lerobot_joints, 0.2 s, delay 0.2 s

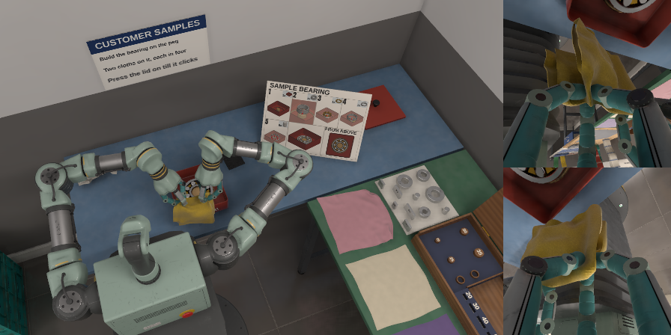R joints 97 64 -77 130 -95 114 15, 303 -237 204, -23 26 -94, -94 -32 14, 4, tips 0 -11 144, 8 5 143, -8 4 143. L joints 105 1 -91 99 -81 81 32, 317 -154 205, -32 -28 -91, 77 -63 -7, 3, tips 0 11 144, 8 -3 143, -8 -4 143. Torso joints 307. Base. Camera -441 -119 1560, 50 -19 -84, -35 -94 1
{"right_j1.pos": 97.2, "right_j2.pos": 64.3, "right_j3.pos": -77.3, "right_j4.pos": 130.1, "right_j5.pos": -95.1, "right_j6.pos": 114.1, "right_j7.pos": 15.2, "right_grip.pos": 3, "right_thumb_x.pos": 0.0, "right_thumb_y.pos": -11.3, "right_thumb_z.pos": 143.7, "right_index_x.pos": 7.8, "right_index_y.pos": 4.9, "right_index_z.pos": 142.8, "right_middle_x.pos": -8.2, "right_middle_y.pos": 4.1, "right_middle_z.pos": 143.3, "left_j1.pos": 105.3, "left_j2.pos": 1.4, "left_j3.pos": -90.9, "left_j4.pos": 99.1, "left_j5.pos": -81.0, "left_j6.pos": 81.0, "left_j7.pos": 31.9, "left_grip.pos": 2, "left_thumb_x.pos": 0.0, "left_thumb_y.pos": 11.2, "left_thumb_z.pos": 143.5, "left_index_x.pos": 8.5, "left_index_y.pos": -3.3, "left_index_z.pos": 143.2, "left_middle_x.pos": -7.7, "left_middle_y.pos": -4.3, "left_middle_z.pos": 143.1, "t1.pos": 307.0, "forward.pos": 0.0, "left.pos": 0.0, "turn_left.pos": 0.0}

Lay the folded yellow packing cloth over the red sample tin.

{"right_j1.pos": 96.6, "right_j2.pos": 67.7, "right_j3.pos": -81.2, "right_j4.pos": 128.5, "right_j5.pos": -97.9, "right_j6.pos": 117.9, "right_j7.pos": -0.2, "right_grip.pos": 0, "right_thumb_x.pos": 0.0, "right_thumb_y.pos": 1.2, "right_thumb_z.pos": 137.3, "right_index_x.pos": -7.5, "right_index_y.pos": -4.4, "right_index_z.pos": 131.7, "right_middle_x.pos": 9.1, "right_middle_y.pos": -5.0, "right_middle_z.pos": 131.8, "left_j1.pos": 104.3, "left_j2.pos": -1.7, "left_j3.pos": -92.2, "left_j4.pos": 100.8, "left_j5.pos": -82.9, "left_j6.pos": 73.8, "left_j7.pos": 47.2, "left_grip.pos": 0, "left_thumb_x.pos": 0.0, "left_thumb_y.pos": -1.6, "left_thumb_z.pos": 136.4, "left_index_x.pos": -9.1, "left_index_y.pos": 5.6, "left_index_z.pos": 131.3, "left_middle_x.pos": 9.4, "left_middle_y.pos": 4.8, "left_middle_z.pos": 131.1, "t1.pos": 307.6, "forward.pos": 0.0, "left.pos": 0.0, "turn_left.pos": 0.0}
